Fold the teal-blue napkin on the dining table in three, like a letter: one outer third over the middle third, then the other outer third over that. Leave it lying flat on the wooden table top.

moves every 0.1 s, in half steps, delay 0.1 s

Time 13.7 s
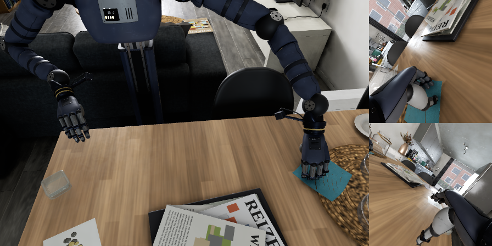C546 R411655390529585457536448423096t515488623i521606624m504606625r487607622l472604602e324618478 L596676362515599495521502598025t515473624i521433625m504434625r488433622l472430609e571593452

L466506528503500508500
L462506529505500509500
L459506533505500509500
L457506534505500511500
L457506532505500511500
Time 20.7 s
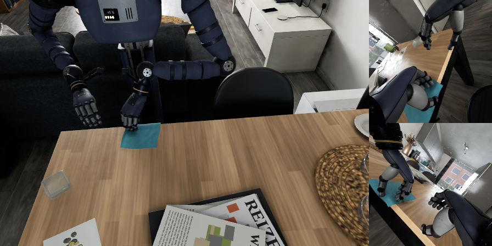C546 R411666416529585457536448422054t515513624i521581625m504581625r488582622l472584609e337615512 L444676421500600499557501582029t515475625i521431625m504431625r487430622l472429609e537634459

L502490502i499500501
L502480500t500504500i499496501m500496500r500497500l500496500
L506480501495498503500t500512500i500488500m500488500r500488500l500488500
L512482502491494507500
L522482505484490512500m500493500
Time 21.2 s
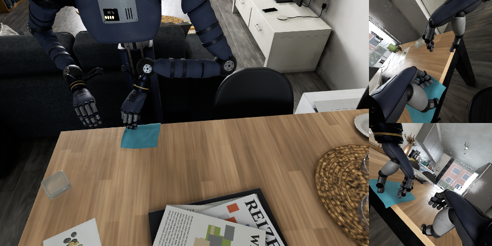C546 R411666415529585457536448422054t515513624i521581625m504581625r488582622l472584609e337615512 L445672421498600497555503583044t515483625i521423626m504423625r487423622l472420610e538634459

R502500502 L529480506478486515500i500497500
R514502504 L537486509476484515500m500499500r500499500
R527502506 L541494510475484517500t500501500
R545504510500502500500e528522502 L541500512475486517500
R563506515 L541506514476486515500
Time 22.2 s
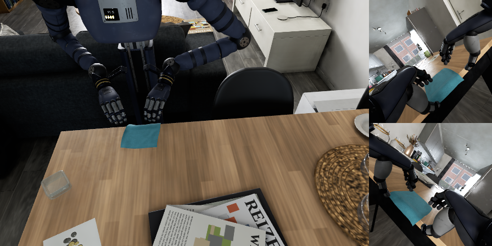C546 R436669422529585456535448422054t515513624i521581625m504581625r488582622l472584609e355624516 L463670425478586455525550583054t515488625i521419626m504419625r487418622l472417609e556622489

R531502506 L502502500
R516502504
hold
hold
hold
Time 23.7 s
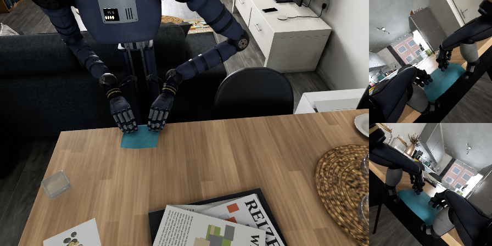C546 R443679418530585457535448422051t515514624i521580625m504580625r488580622l472582609e368630515 L465679419478585453524552582051t515486625i521420626m504420625r487420622l472418609e554624488

R498494502t500507500i500496500m500497500r500494500l500495500 L502496502t500494499i500504499m500502499r500506500l500506500
R499494504t501517497i500490499m500494499r500495500l500495500 L501496504t501483497i500510499m500506499r500507500l500507500
R499498506t499500500i500499500m500498500l500496500 L501496506t500499500i500501500m500501500
R497498506t500510498i500493499m500495499r500495500l500495500 L501498506t501489498i500506500m500504500r500504500l500504500
R497496504t502521493i500487497m500491498r500495500l500495500 L501498504t500495499m500503500r500504500l500504500
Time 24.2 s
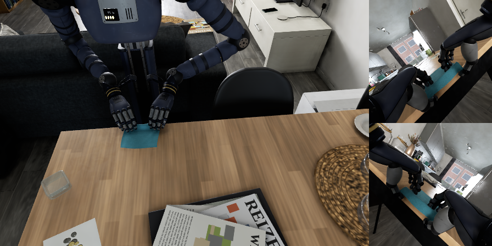C546 R443678419530585457535448422031t516527623i521572625m504575625r488573622l472575609e367630515 L466678420478585453524552582032t516474623i521428625m504425625r487427622l472425609e555623488

R497496504t504534487i499480495m500489497 L501496504t500493499m500504500
Rt502522491m500491498r500496500l500496500 Lt500498500i500503500m500503500r500504500l500504500
Rt500509498i500496500m500496500r500495500l500495500 Lm500503500l500504500
Rt499500501i500501501m500499501r500494500l500494500 Lt500498500i500502500m500503500r500504500
Rt498496503i501503502m500501502r500494500l500495500 Lt500499500l501503500
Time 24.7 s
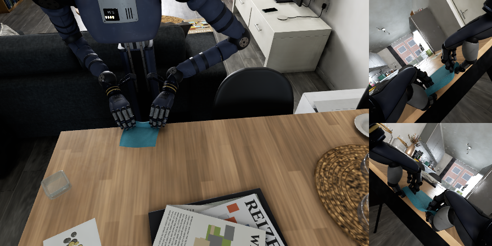C546 R442678420530585457535448422002t518543620i520557622m504562623r488565622l472567609e367629516 L466677421478585453524552582021t516468623i521434625m504431625r487433622l472432609e555623489

Rt498493503i500504502l501496500 Lt499501501r500502500
Rt498495502i500502501m500500501r500497500l501497500 Lm500501500r500502500l500502500
Rt498485502i500508501m500505501r500508500l500508500
Rt498482502i500510501m500507501r500510500l500511500 Lm500501500r500502500l500502500
Rt499487502r500509500
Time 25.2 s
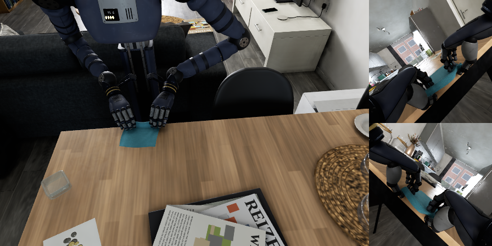C546 R442678419530585457535448422020t515530623i521565625m504566625r488564622l472567610e367629516 L466677420478585453524552582021t515470624i521435625m504433625r488437622l472435609e555623489

Rt500496500
Rt500501500 Lt500501500
hold
Rt500501500
R500496502 L500498500t500501500
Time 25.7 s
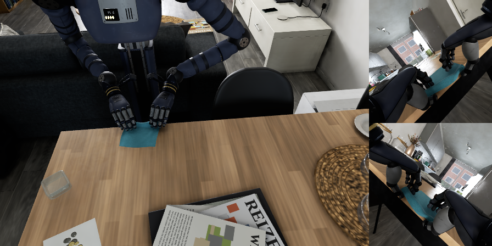C546 R442678419530585457535448422033t515523624i521570625m504570625r488571622l473573609e367629516 L466677420478585453524552582022t515470624i521435625m504433625r488438622l473436609e555623489

R499492504 L500492502i500499500
R500494502
Lt500503501i500498501m500499501r500498500l500497500
R500500500 L500500500t500506501i500496501m500496501r500491500l500491500
Lm500497500
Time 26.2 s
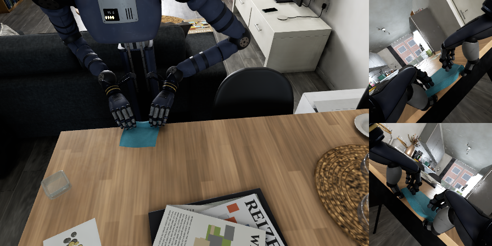C546 R442677420530585457535448422032t515523624i521570625m504570625r488571622l473573609e366629516 L466676421478585453524552582025t515473624i521433625m504432625r488437622l472434609e555623489

Lt500503500
hold
hold
R500498502 L500498500
R499494504 L500496502
R499490504 L501494504
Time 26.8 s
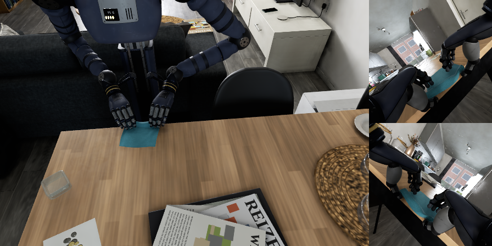C546 R442676420530585457535448422032t515523624i521570625m504570625r488571622l473573609e366629516 L466676421478585453524552582032t515477625i521430626m504430625r487429622l472427609e555623489

R499488504 L499490504
R499488504500500502500 L500488502
R500490502 L500488502
R500492500 L500492502
hold
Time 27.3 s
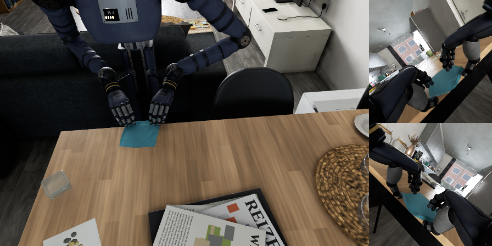C546 R442673421529585457536448422032t515523624i521570625m504570625r488571622l473573609e365628517 L466673421478585453524552582032t515477625i521430626m504430625r488429622l472427609e556622489

hold
hold
R501500506496500499500t500497500i500503500m500503500r500503500l500503500
R502500512490500499500t500496500i500504500m500504500r500505500l500504500
R505502509484500498500t500495500i500505500m500505500r500505500l500505500
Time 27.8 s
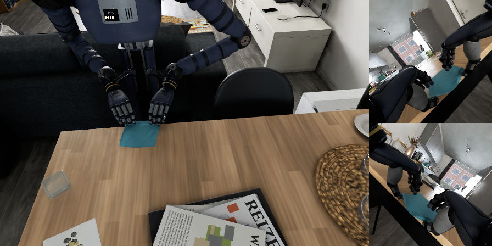C546 R442673422529584455535446423035t515522624i521572625m504572625r488572622l473575610e366627518 L466673421478585453524552582032t515477625i521430626m504430625r488429622l472427609e556622489

R502510512486500498500
R498514514494500501500e579468539
Re505494505
Re479506493
Re481506493
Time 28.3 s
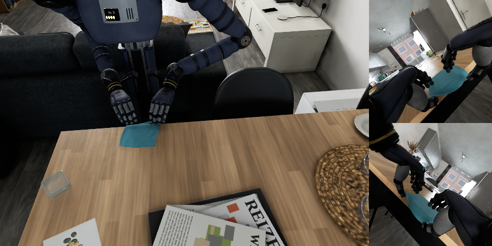C546 R443675424530580448535440428043t515518624i521576625m504576625r488576622l473578610e386620530 L467673422478585453524552582032t515477625i521430626m504430625r488429622l472427609e556622489

R502500502 L500500500
Re486504496
hold
hold
Re490504497
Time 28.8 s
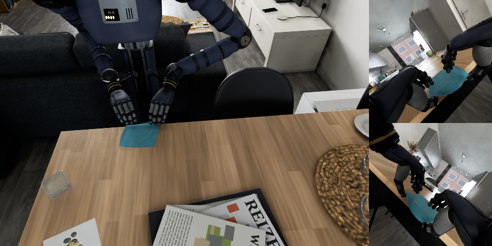C546 R443675424530580448535441428043t515518624i521576625m504576625r488576622l473578610e382621529 L466673421478585453524552582032t515477625i521430626m504430625r488429622l472427609e556622489

hold
R500500500
hold
Re489504494
hold
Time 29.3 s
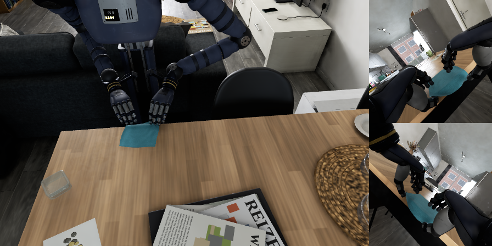C546 R443675424530580448535440428043t515518624i521576625m504576625r488576622l473578610e380621529 L466673421478585453524552582032t515477625i521430626m504430625r487429622l472427609e556622489

hold
hold
Re489502494
hold
hold
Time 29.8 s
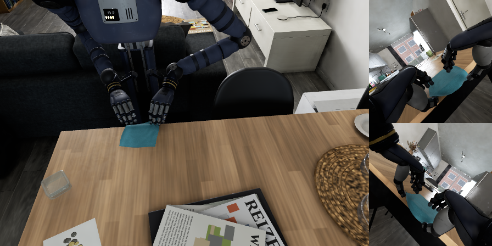C546 R443675424530580448535440428043t515518624i521576625m504576625r488576622l473578610e378622528 L466673421478585453524552582032t515477625i521430626m504430625r488429622l472427609e556622489

Re489504494
hold
R500502500498500500500t500497500i500503500m500503500r500503500l500503500e479508489
R504506499490500499500e450520467
R502514500486500498500r500503500e432528450
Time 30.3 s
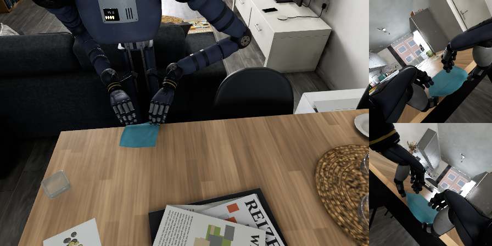C546 R443675424530579447535439429046t515516624i521578625m504578625r488578622l472580610e375623526 L466673421478585453524552582032t515477625i521430626m504430625r488429622l472427609e556622489

R498516500488500498500m500501500e446522454
R498512498490500501500
R500506498
hold
hold
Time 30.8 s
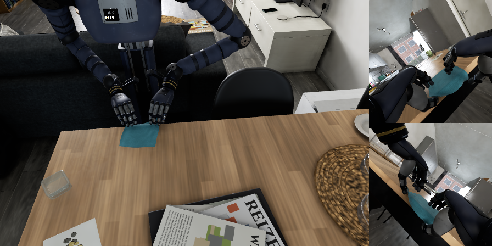C546 R443678423530574440535433435049t515515624i521579625m504579625r488580622l472581610e363628516 L466673421478585453524552582032t515477625i521430626m504430625r488429622l472427609e556622489

hold
R492508497 Lt500496500i500503500m500504500r500504500l500503500
R487516494 Lt500494499i500503499m500501500r500507500l500506500
R489516494 Lt500496500i500504500m500502500r500503500l500503500
R493514495 Lt500498500i500502500r500505500l500505500
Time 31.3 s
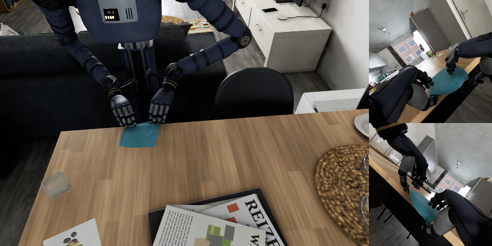C546 R441680423530574440535433435049t515515624i521579625m504579625r488580622l472581610e362629515 L466673421478585453524552582025t515473624i521433625m504432625r487434622l472432609e556622489

R496510497 Lt500494499i500504500m500502500
R500506500 Lt500496500i500506500m500505500r500506500l500506500
R501504496 Lt500497500l500505500
R501502490 Lt500498501i500505500m500505500r500506500l500506500
R502500488 Lt500497500i500506500m500505500r500506500l500506500
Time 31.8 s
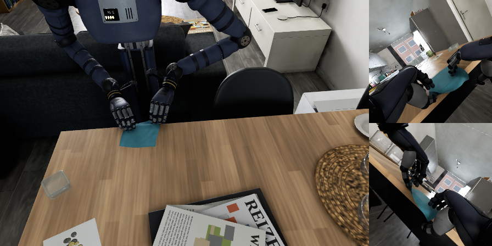C546 R440682421530574440535433435049t515515624i521579625m504579625r488580622l472581610e361630513 L466673421478585453524552582015t515468624i521440626m504437625r487441622l472439610e556622489

R499500490 Lt500496500i500506500m500505500r500506500l500506500
R499498494 Lt500495500i500506500m500505500r500506500l500506500
R501498496 Lt500496500i500506500m500505500r500506500l501506500
R500494498 Lt500495500i500506499m500505500r500506499l501505500
R500490500 Lt500495500i500506498m500505500
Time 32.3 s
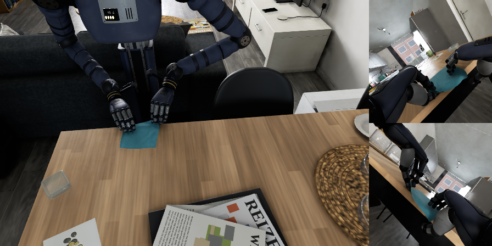C546 R441682419530574440535433435049t515515624i521579625m504579625r488580622l472581610e362630512 L466673421478585453524552582001t516462625i521448626m504445625r487450622l472448610e556622489

Lt500494500m500505500
Lt500492500m500505500
Lt500495498i500503499m500501499
Lt501488496i499507498m500502499
Lt502480493i499512496m500506498
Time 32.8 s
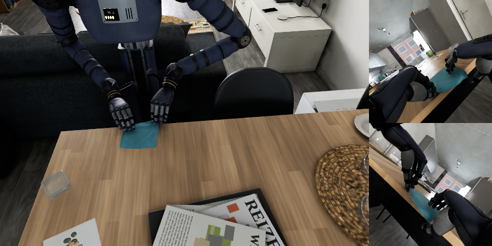C546 R441681420530574440535433435049t515515624i521579625m504579625r488580622l472581610e362630513 L466673421478585453524552582000t514460626i521449626m504450625r487453621l473451610e556622489

Lt502477492i498514495m500507498
Lm501506497
hold
hold
hold
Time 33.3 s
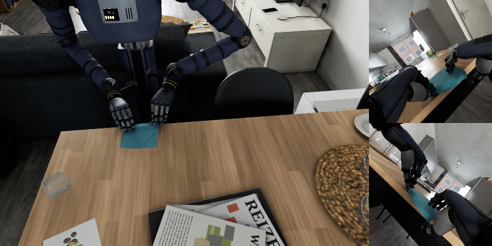C546 R441681420530574440535433435049t515515624i521579625m504579625r488580622l472581610e362630513 L466673421478585453524552582000t512457625i520449626m504451626r487453621l473451610e556622489

hold
hold
R508498497
R517498492
R517498490
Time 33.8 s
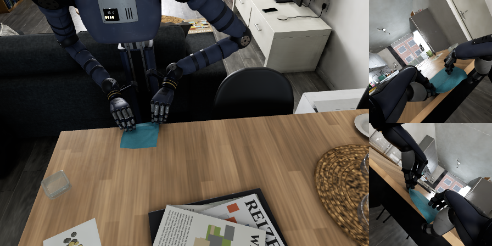C546 R442680419530574440535433435049t515515624i521579625m504579625r488580622l472581610e363630513 L466673421478585453524552582000t512457625i520449626m504451626r487453621l473451610e556622489

R514496490
R507490495
R500484500
R500482502500500498500
R499482504
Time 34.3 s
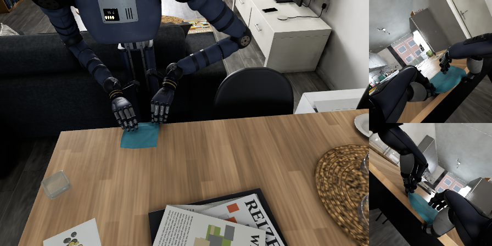C546 R444678418530574440535433435049t515515624i521579625m504579625r488580622l472581610e367631514 L466673421478585453524552582000t512457625i520449626m504451626r487453621l473451610e556622489

R499480504
R500482502
R500484500
R500488500
R500492500
